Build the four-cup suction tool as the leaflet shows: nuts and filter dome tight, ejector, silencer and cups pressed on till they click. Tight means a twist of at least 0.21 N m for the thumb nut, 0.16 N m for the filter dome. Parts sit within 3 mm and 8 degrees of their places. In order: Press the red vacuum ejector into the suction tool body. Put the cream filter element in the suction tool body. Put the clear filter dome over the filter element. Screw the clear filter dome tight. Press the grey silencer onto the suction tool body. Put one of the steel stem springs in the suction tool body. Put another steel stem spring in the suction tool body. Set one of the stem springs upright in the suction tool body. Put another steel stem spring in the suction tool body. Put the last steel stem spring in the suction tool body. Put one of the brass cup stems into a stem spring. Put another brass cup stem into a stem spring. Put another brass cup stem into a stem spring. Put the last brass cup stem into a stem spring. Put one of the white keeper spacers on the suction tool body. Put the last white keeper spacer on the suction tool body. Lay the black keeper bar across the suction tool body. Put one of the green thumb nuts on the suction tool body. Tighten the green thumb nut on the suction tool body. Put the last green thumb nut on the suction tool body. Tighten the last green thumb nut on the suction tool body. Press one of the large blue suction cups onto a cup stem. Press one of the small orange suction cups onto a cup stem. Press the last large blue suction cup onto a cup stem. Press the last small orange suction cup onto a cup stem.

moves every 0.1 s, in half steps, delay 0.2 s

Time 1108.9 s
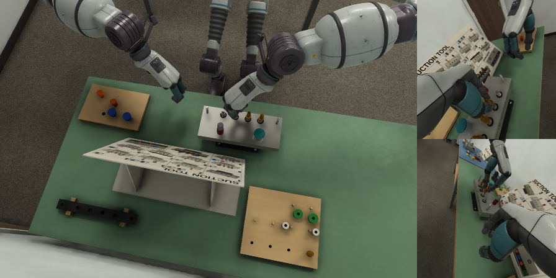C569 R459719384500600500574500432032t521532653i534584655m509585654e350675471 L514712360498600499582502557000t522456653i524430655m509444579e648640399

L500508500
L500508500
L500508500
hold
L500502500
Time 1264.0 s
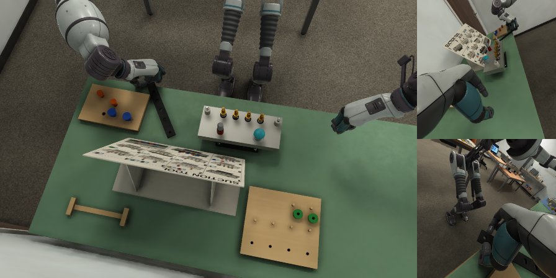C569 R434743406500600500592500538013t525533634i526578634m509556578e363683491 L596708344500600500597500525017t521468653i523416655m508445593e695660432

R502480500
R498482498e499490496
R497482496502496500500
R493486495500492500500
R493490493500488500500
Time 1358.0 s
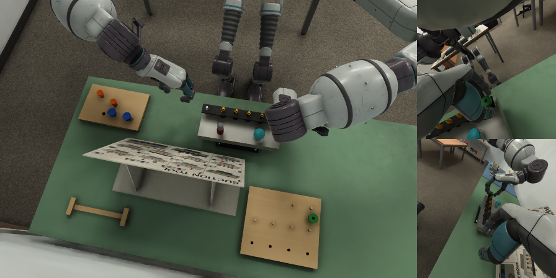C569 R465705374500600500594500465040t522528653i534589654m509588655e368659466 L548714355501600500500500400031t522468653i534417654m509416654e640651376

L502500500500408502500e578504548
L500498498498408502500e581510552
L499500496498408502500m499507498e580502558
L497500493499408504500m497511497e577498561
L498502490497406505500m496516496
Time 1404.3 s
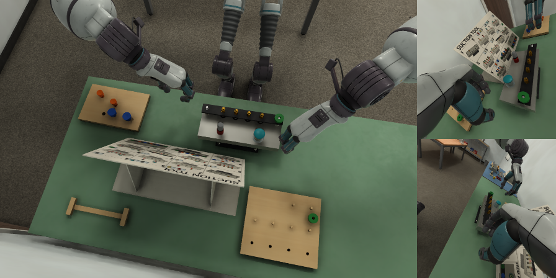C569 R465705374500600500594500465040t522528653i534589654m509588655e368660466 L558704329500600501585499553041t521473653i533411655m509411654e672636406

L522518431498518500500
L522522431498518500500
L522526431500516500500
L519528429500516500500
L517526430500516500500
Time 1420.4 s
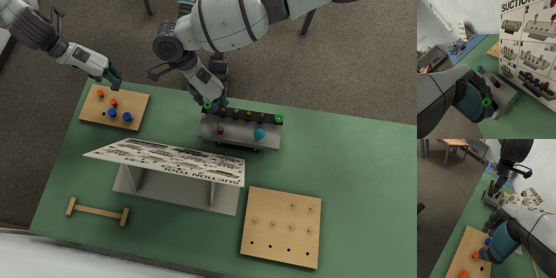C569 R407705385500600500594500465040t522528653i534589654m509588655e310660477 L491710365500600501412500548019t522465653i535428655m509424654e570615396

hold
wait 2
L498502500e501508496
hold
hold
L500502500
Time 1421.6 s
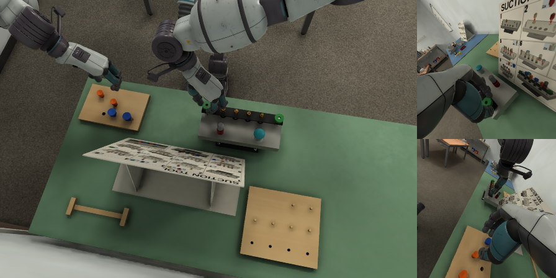C569 R407705385500600500594500465040t522528653i534589654m509588655e310660477 L490711365500600501412500548019t522465653i535428655m509424654e570616395

L500504500
L500504500
hold
L500502500
hold
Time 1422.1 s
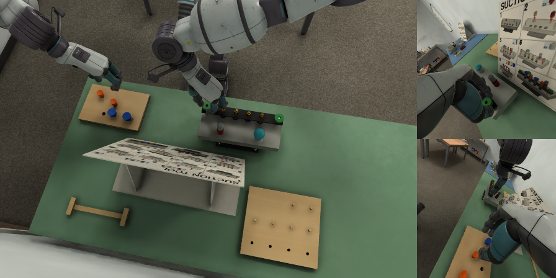C569 R407705385500600500594500465040t522528653i534589654m509588655e310660477 L490712365500600501412500548019t522465653i535428655m509424654e570616395

L500504500
Le501508496
hold
L500502500
hold
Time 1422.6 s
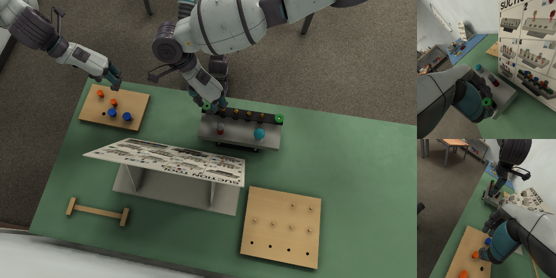C569 R407705385500600500594500465040t522528653i534589654m509588655e310659477 L490712365500600501412500548019t522466653i535428655m509424654e570617395

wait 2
L500504500
L498504500500506500500
L498504500500514500500
L500504500500524500500
L500502500500532500500
L500502502500540502500e537508513
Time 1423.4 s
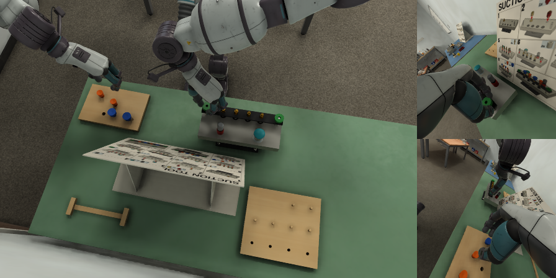C569 R407705385500600500594500465040t522528653i534589654m509588655e310659477 L490712365500600501415500553019t522465653i535428655m509424654e571617395

L500504500500548502500e546514516
L500504500500552502500e550516519
L498502500500552502500t500486496i497508497m500506497e553514521
L498502502500552502500e555518524
L500504502500552502500
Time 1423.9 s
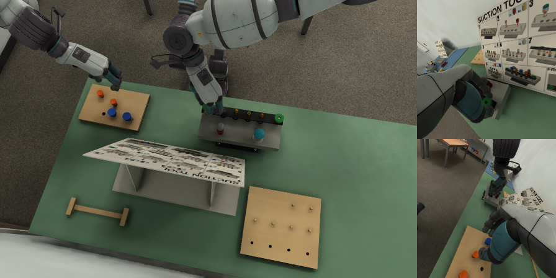C569 R407705385500600500594500465040t522528653i534589654m509588655e310660477 L490712365501600501441500581019t522465653i535428655m509424654e582619399

L500504502500552502500
L500502502500552502500
L500502502500552502500
L500502502500552502500
L500502502500552502500e563538531
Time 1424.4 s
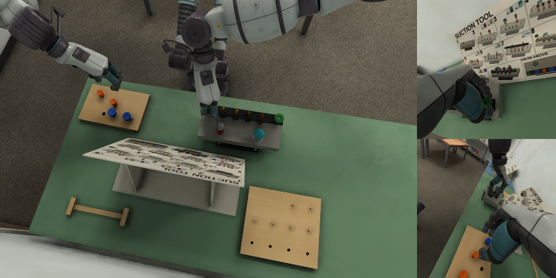C569 R407705385500600500594500465040t522528653i534589654m509588655e310660477 L490712365501600501481499598019t522465653i533428655m509424653e595623406

L502502502500552502500
L502502502500552502500
L502502502500552502500
L502502500500552502500
L502502500500552502500
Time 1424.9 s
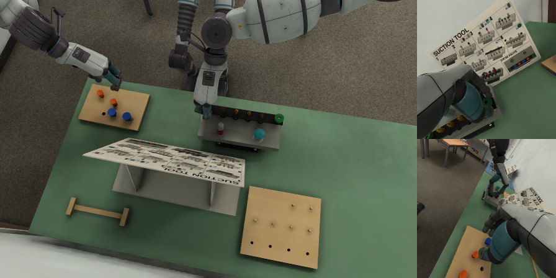C569 R407705385500600500594500465040t522528653i534589654m509588655e310660477 L489712365501600501526499597019t522465653i533428655m509424653e608631413

L502502500500552502500
L502502500500552502500e532530520
L504502499500552502500
L504502499502552502500
L502502500502552502500t499486497
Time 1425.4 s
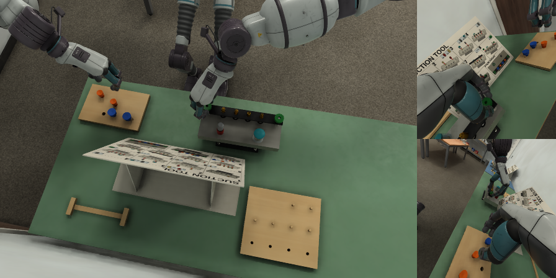C569 R407705385500600500594500465040t522528653i534589654m509588655e310660477 L489713366501600500565499576019t522465653i533428655m509424653e615637418

L502502500500552502500
L502502498500550502500
L504502497502550502500e502530489
L504502497502552502500
L504502497500552502500
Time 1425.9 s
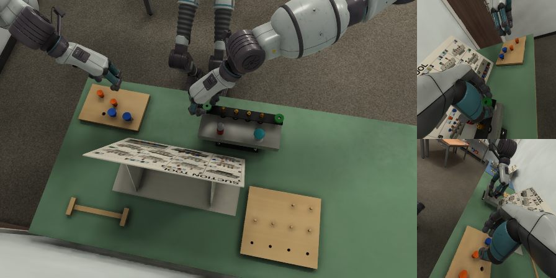C569 R407705386500600500594500465040t522528653i534589654m509588655e310660477 L489712366500600500591500541019t522465653i533428655m509424653e617641418

L502502498500552500500
L504502497502552500500
L504502497502552500500
L504502497502552502500
L502502498500552500500
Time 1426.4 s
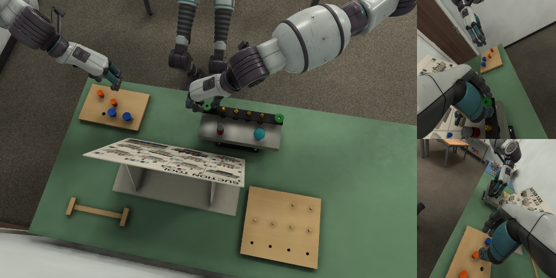C569 R407705386500600500594500465040t522528653i534589654m509588655e310660477 L489712366500600501600500497019t521465653i533427655m509424654e614646413

L501502496500552500500
L501502496500552500500
L501502496502552500500e467516464
L501502496502552500500
L501502496500552500500
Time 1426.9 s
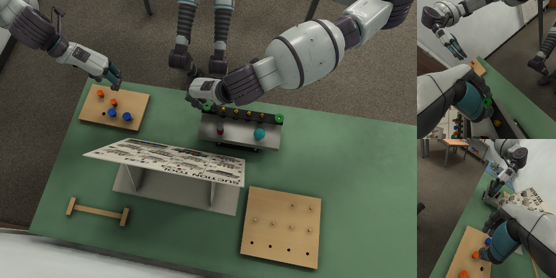C569 R407705386500600500594500465040t522528653i534589654m509588655e310660477 L490712366499600500589501454019t521465653i533427655m509424654e607650405

L502502498500552500500
L501500496500552498500
L501500496500552498500
L499500496500552498500
L499500496500552500500
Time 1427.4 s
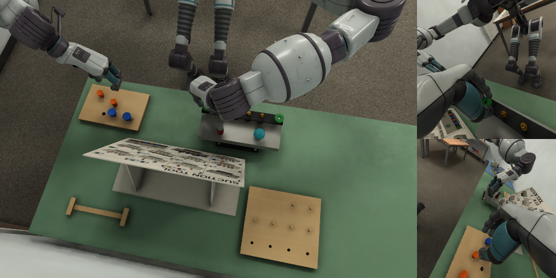C569 R407705386500600500594500465040t522528653i534589654m509588655e310659477 L490712366499600501560501420019t521465653i533427655m509423654e597650396

L499500496500552500500
L499500496500552498500e456506472
L499500496500552498500e456502474
L499500496500552498500e457502476
L500500498500550498500e459494479
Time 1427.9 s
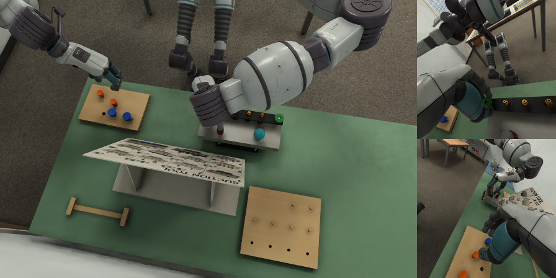C569 R407705386500600500594500465040t522528653i534589654m509588655e310659477 L490713366499600501520501402019t521465653i533427655m509423654e587651390

L500502498500550498500
L498500498500552500500
L498500498500546500500
L498500498500540498500
L498500498500530498500
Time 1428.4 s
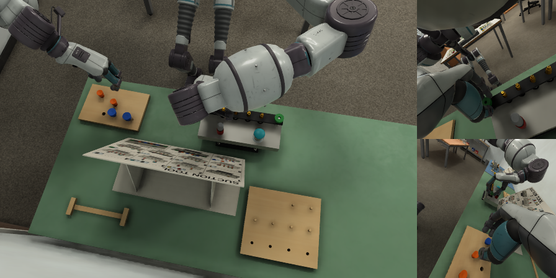C569 R407705386500600500594500465040t522528653i534589654m509588655e310659477 L491713366499600501476501403019t521465653i533428655m509423654e578650386

L498500498500520500500
L498500500500510500500
hold
hold
Lt500490497i499506498m500505498
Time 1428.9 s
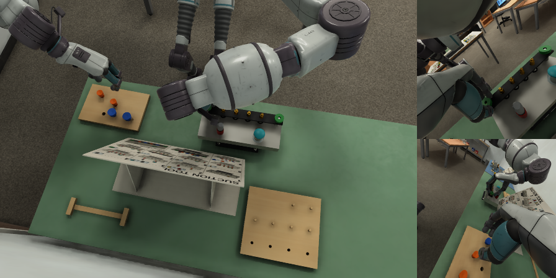C569 R407705385500600500594500465040t522528653i534589654m509588655e310659477 L491713366500600501459501409019t521465653i533428655m509423654e575649384

Lt500496499i500502499m500502499
Lt500501500i500499500m500499500
hold
Lt500501500i500499500m500499500
Lm500499500
Lt499503500i499497500m500497500
Lt499505500i499493500m500494500
Lt500504500i499489499m500495500
Lt500501500i500492500
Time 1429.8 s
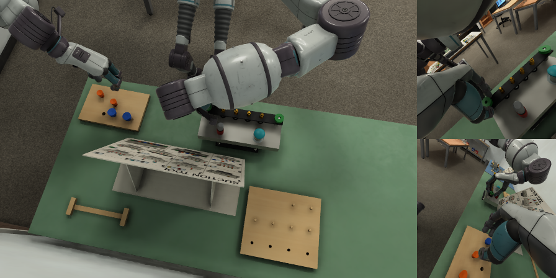C569 R407705385500600500594500465040t522528653i534589654m509588655e310659477 L490713366500600501458501409028t521469653i533423655m509419654e575649384

Lt500498500i501497500
L500498500498494500500t500497500
L500494500498488500500
L498490500498478500500
L498490498500470500500e516500507
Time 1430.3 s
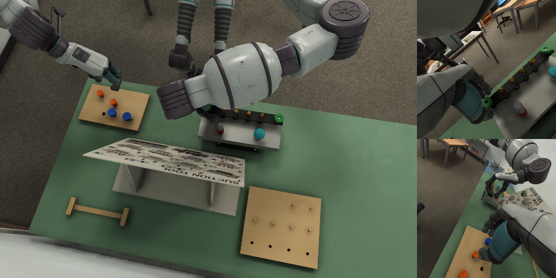C569 R407705385500600500594500465040t522528653i534589654m509588655e310659477 L490712366500600500462500407032t521469653i534416655m509416654e576649385

L498492498500462500500e520504508
L500494500500460500500e527506511
L500494500500454500500
L500498502500448502500
L500500500500438502500
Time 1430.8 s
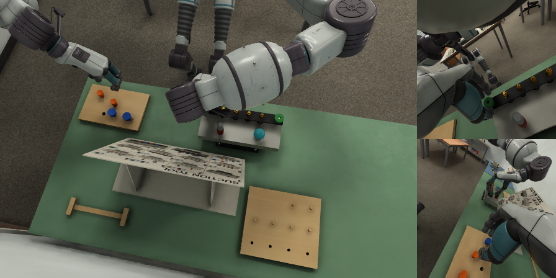C569 R407705385500600500594500465040t522528653i534589654m509588655e310659477 L490710366501600500493500400032t521468653i534416655m509416654e581649387

L502500500500430502500
L502500500500426502500
L502500500500424502500e565506541
L502500500500424502500e567508544
L502500500500424502500
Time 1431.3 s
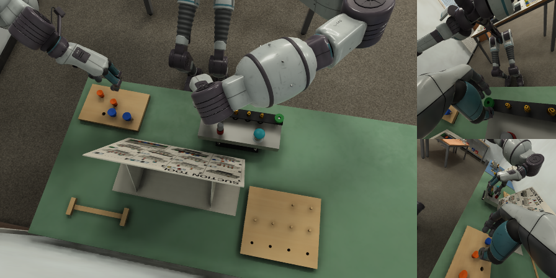C569 R407705385500600500594500465040t522528653i534589654m509588655e310659477 L490710366501600500550500414032t521468653i534416655m509416654e594649395

L500498500498424502500
L500502502498424502500
L500500500498424502500
L502500500498424502500
L500500500498424502500e546488552
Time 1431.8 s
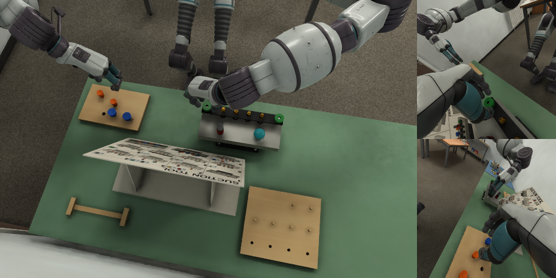C569 R407705385500600500594500465040t522528653i534589654m509588655e310659477 L490710366501600501593499463032t521468653i534416655m509416654e608647407

L500500502498426502500e542486549
L500500502498426502500e530478543
L500496500496428501500e523466538
L500500502498430500500
L500500502498432500500
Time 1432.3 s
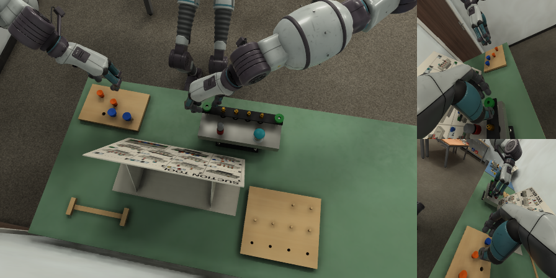C569 R407705385500600500594500465040t522528653i534589654m509588655e310659477 L490710365501600501596499526032t521468653i534416655m509416654e617642417

L500500500498434500500
L500500500498432500500e491470504
L500500500498430498500e482472493
L500500500498428498500e470470481
L498500500498426498500e456462474
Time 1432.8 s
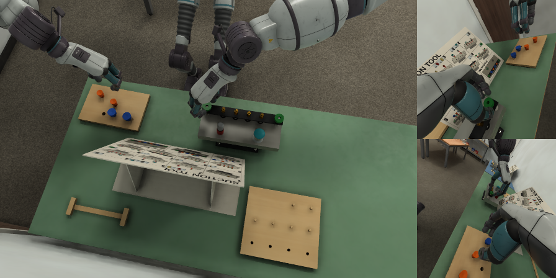C569 R407705385500600500594500465040t522528653i534589654m509588655e310660477 L490710366499600501565499576032t521468653i534416655m509416654e616634420

L498498500498424498500e445456466
L500500500497424496500e433452460
L500498498497424496500e422448456
L500502500499428496500e418452454
L498502500499436496500
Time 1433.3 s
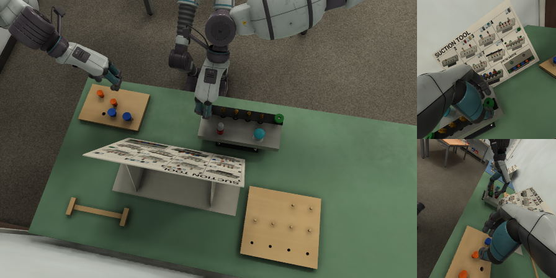C569 R407705385500600500594500465040t522528653i534589654m509588655e310660477 L490710366499600501506500600032t521468653i534416655m509416654e603624412

L498502500499446496500
L500504500499452496500
L502504500499458496500
L500506500499462496500e454496474
L500508500500468498500e468516471
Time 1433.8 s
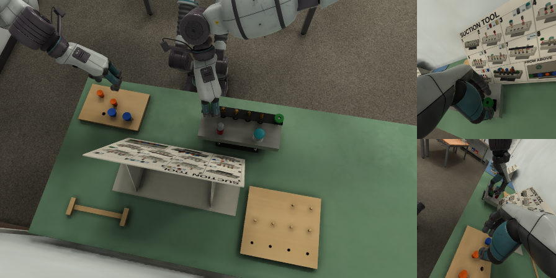C569 R407705385500600500594500465040t522528653i534589654m509588655e310660477 L490711366499600500460500592032t521468653i534416655m509416654e587616404

L500510500502476498500e481526473
L500506498500484498500e486518480
L500506500500490498500
L500502500
L500502500
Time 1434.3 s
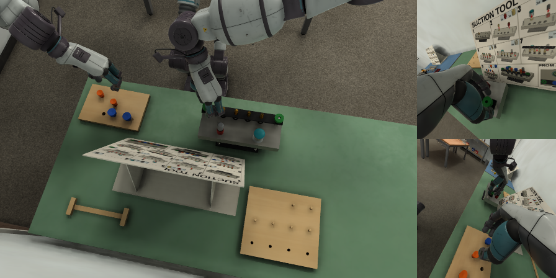C569 R407705385500600500594500465040t522528653i534589654m509588655e310660477 L490712366500600500443500582032t521468653i534416655m509416654e582620399

hold
Lt500497500i500503500m500502500
Lt500495500i500505500m500504500
Li500505500
Lt500499500i500505500m500504500
Lt500501500i500505500m500504501
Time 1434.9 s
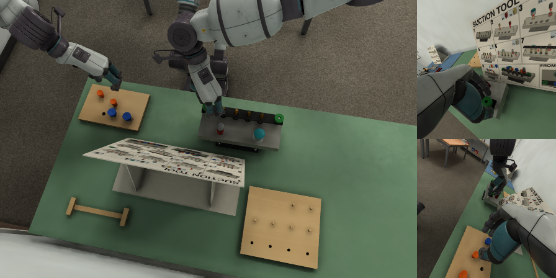C569 R407705385500600500594500465040t522528653i534589654m509588655e310660477 L490713365500600500443500582026t521466653i534420655m509419654e581620399

Li500502500m500504501
Li500500499m500505500
Lt500496499i500502499m500501499
Lt501491498i499505499m500502498
Lt501490498
Lt501490498i499506499m500504498
hold
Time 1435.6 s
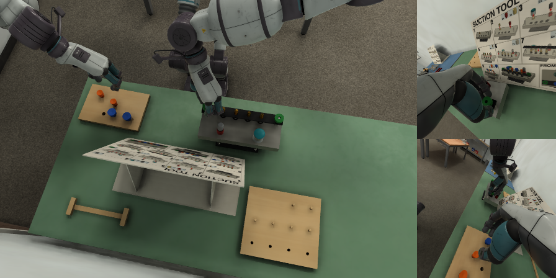C569 R407705385500600500594500465040t522528653i534589654m509588655e310660477 L490713366500600500443500582020t521464653i534424655m509423654e581620399

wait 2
L500502500500506500500
L500502500500512500500
L500500500500522500500
L500500500500530500500
L500500500500542500500
L500500500500548502500e557524524
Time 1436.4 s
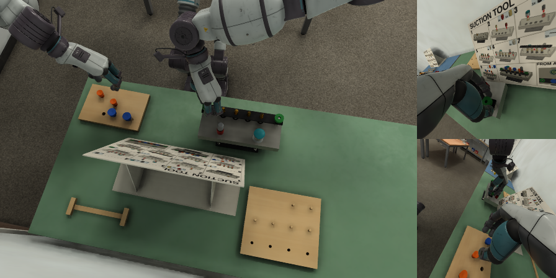C569 R407705385500600500594500465040t522528653i534589654m509588655e310660477 L490713365501600500452501588020t522464653i534424655m509423654e585621401

L500500500500552502500t500490498e562530527
L500502500500552502500t500491498e562530529
L500502500500552502500t500490498e559530532
L500500500500552502500t501489497i499506498m499505498e559532534
L500500500500552502500t501487497i499507498e557534534
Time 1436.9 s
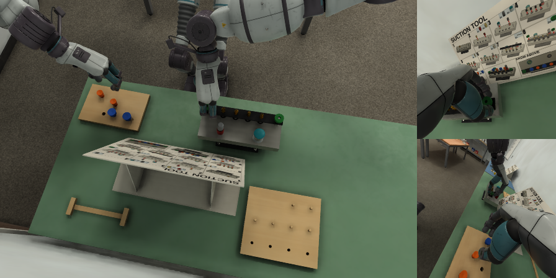C569 R407705385500600500594500465040t522528653i534589654m509588655e310659477 L490713366501600500492500600020t522464653i534424655m509423654e599626407

L500500500500552502500m500506498e553534533
L500500500500552502500e549532534
L500500500500552502500e544530530
L500500498500552502500e538528528
L500500498500552502500e531524525
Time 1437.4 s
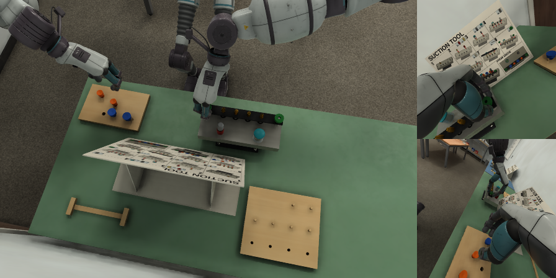C569 R407705385500600500594500465040t522528653i534589654m509588655e310660477 L490713366501600500537500593019t521464653i534425655m509423654e611634415

L500500500500552502500e526522521
L500500500500552502500e521520516
L500500500500552502500e516518509
L500500500502552500500e509518502
L500500498502552500500
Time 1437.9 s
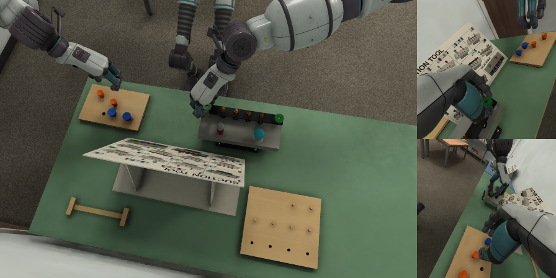C569 R407705385500600500594500465040t522528653i534589654m509588655e310660477 L490713366500600499574500568019t522464653i534425655m509424654e617639419

L500500498500552500500
L500500498500552502500
L500500500502552502500
L500500500502552500500
L500500500502552500500
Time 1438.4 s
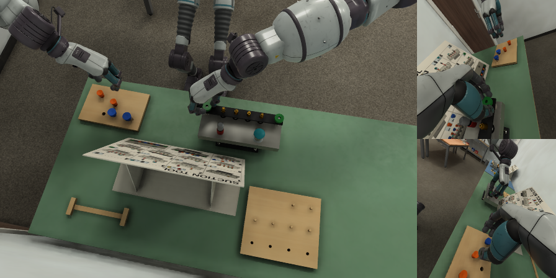C569 R407705385500600500594500465040t522528653i534589654m509588655e310660477 L490713366500600499596500529019t522464653i534425655m509424654e617643417

L500500500500554500500
L500500500500554500500
L498500500502552498500t499487496m500504498
L498500498502552498500e468516461
L500500498502552498500
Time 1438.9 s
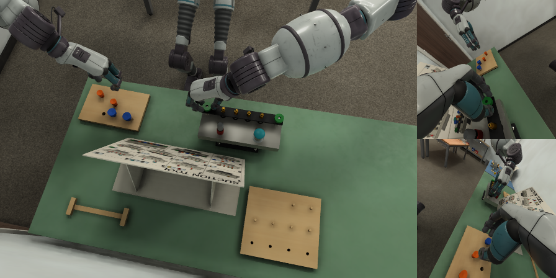C569 R407705385500600500594500465040t522528653i534589654m509588655e310660477 L490713366499600499599501483019t522464653i534425655m509424654e612647411

L500500500502554500500
L500500500502554498500
L498500498500554498500
L498500500500552498500
L498500500500552498500
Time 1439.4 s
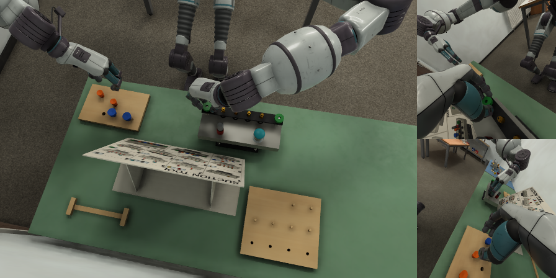C569 R407705385500600500594500465040t522528653i534589654m509588655e310659477 L490713366499600500581501442019t522463653i534425655m509423654e604650402

L498500500499552496500
L498500500501554496500
L498500500502554498500e451502466
L498500500500554498500e453508468
L498500500499552496500
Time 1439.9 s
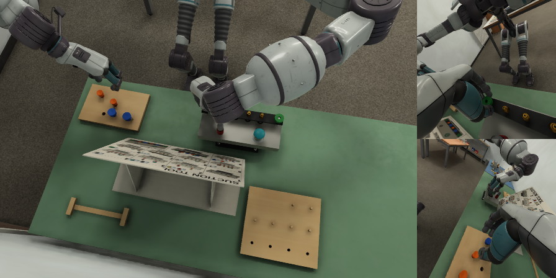C569 R407705385500600500594500465040t522528653i534589654m509588655e310659477 L490713366499600500547501412019t522463653i534425655m509423654e593650394

L498500500499552496500
L498500500499554496500
L498500500500554498500
L498500500500554498500
L498500500499552496500
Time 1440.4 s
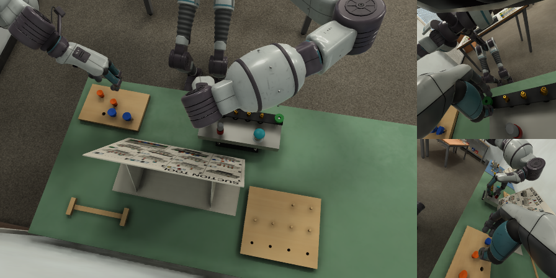C569 R407705385500600500594500465040t522528653i534589654m509588655e310660477 L490713366499600500504501400019t522463653i534425655m509423654e583650388

L498500500497546496500
L498500500497540496500
L498500500498532498500
L498500500500522498500e484502493
L498500500500512498500e493506495
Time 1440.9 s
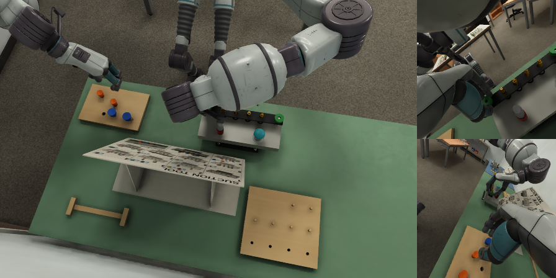C569 R407705385500600500594500465040t522528653i534589654m509588655e310660477 L490713366499600501465500406019t522463653i534424655m509423654e576649385

hold
hold
hold
hold
Lt499493499i499504499m500503500
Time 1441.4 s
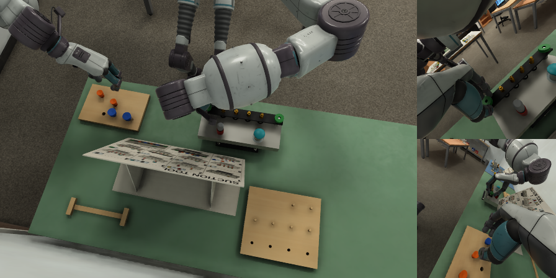C569 R407705385500600500594500465040t522528653i534589654m509588655e310659477 L490713366499600501458501409019t522463653i535424655m509423654e575650384

Lt500499500i500501500m500501500
Lt500501500i500499500m500499500
hold
Lt500501500i500499500m500499500
Li500499500m500498500
Lt499504500i500496500m500495500
Li499496500
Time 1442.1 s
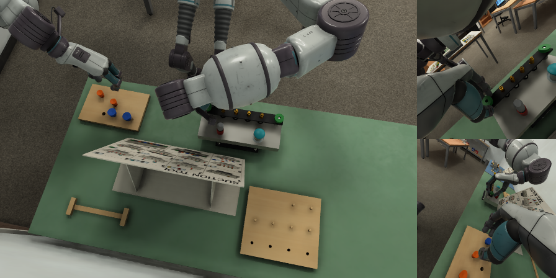C569 R407705385500600500594500465040t522528653i534589654m509588655e310659477 L490713366500600501458500409023t522465653i535422655m509422654e575650384

Li499496500m500497500
Lt500500499i499497500
L500498500500498500500t500499500
L502496500500492500500m500499500
L502492500500484500500
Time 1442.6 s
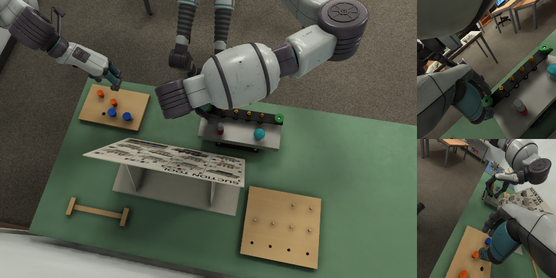C569 R407705385500600500594500465040t522528653i534589654m509588655e310659477 L490713366500600500458500409031t522468653i534417655m509417654e575650384

L502490500500474500500
L502490502500466500500
L502492502500462500500
L500494502500458500500
L500496500500452500500
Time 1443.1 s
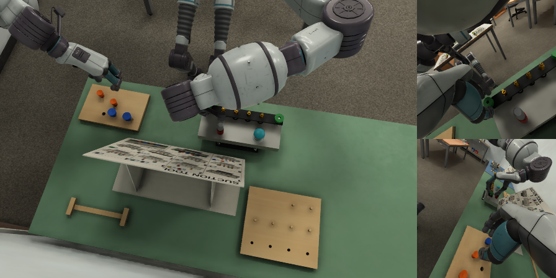C569 R407705385500600500594500465040t522528653i534589654m509588655e310659477 L490711366500600500480500402031t522468653i534416655m509416654e579649386

L500498500500444500500e543508521
L502500500500434502500
L502502500500428502500
L502500500500424502500
L500498500500424502500
